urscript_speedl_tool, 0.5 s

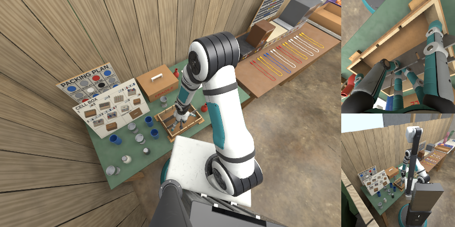R 77 879 365, 4 100 3, -55 0 84, 1, tips 0 -4 145, 97 -32 142, 5 9 148, -6 9 148, -100 -32 140. Base. Camera 965, 0 90 43, 100 0 0

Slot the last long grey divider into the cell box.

speedl(in_tool([0.001, 0.000, 0.023, 0.00, 0.00, 0.00]), a=5)
rq_move(238)
set_thumb([0.000, 0.000, 0.000])
set_index([0.000, 0.000, 0.000])
set_middle([0.001, -0.001, 0.002])
set_ring([0.000, 0.000, 0.000])
set_little([0.000, 0.000, 0.000])
set_base([0.000, 0.000, 0.000])
